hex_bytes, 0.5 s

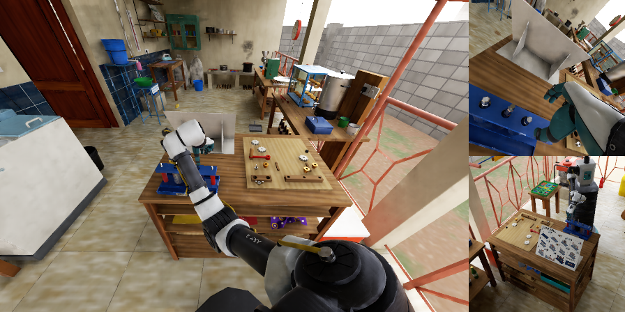R -135 448 557, -3 100 4, 14 -3 99, 64, tips 15 7 124, 24 86 125, 6 86 125, -10 40 66, -22 39 60. Base. Head -40 36. Camera 1432, 2 62 79, 100 -4 0

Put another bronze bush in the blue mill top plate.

2779E19068007DBA4A8358018258027FE7CE7FF7FF7BE8037FF80C7F880C7FD806800800800800800
